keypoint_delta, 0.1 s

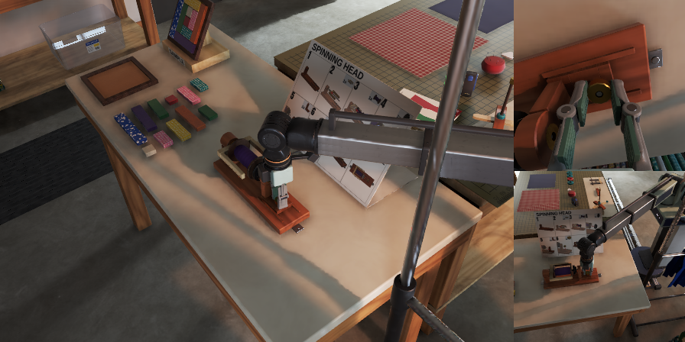R -9 957 880, 0 100 0, 36 0 -93, 25. Camera 1011, -5 70 72, 100 7 0

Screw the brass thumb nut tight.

R501500501509500515491500485
